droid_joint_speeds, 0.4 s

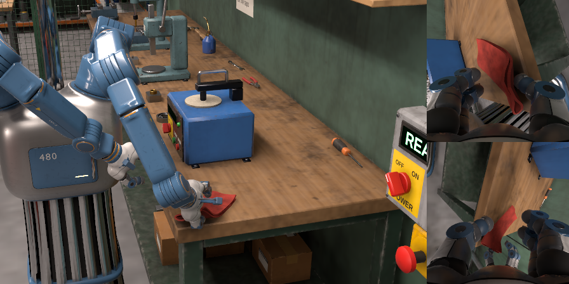R joints -8 79 22 114 -45 -5 -49, 251 212 956, -24 66 -71, -24 66 71, 39, tips 0 -18 116, 15 44 118, -15 44 118. L joints -9 89 -44 73 -9 64 156, 387 347 906, -62 49 -62, 59 -23 -77, 47, tips 0 35 116, 15 -34 118, -15 -34 118. Torso joints 363. Camera 1710 8 1682, -88 25 -40, 27 96 0

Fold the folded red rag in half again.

[0.00, 0.00, 0.00, 0.00, 0.00, 0.00, 0.00, 0.66, 0.000, 0.000, 0.000, 0.000, 0.000, 0.000, 0.000, 0.000, 0.000, -0.02, 0.07, -0.05, -0.06, 0.10, 0.03, 0.26, 0.73, 0.000, -0.017, 0.000, 0.000, 0.013, 0.000, 0.000, 0.013, 0.000, 0.000]
